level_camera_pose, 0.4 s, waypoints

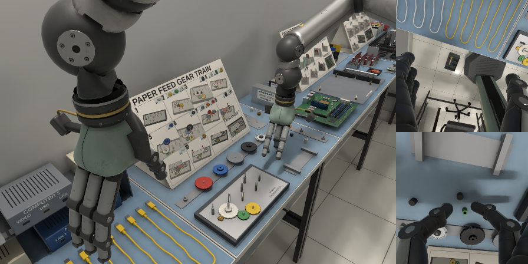R 246 573 791, -1 100 -3, -47 -3 -88, 25, tips 0 -22 145, 23 103 129, 0 21 147, -23 98 133. L -114 305 287, 0 100 0, 49 0 87, 126, tips 0 76 145, 23 -74 147, 0 -74 147, -23 -74 147. Base. Camera 1426, -3 55 84, 100 5 0
R562643448499600497453497412025t500500500i500500500m500500500r500500500 L471576322500600500549500587126t500500500i500500500m500500500r500500500 B500500500

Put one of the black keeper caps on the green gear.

R562647449499600497453497412025r500504496
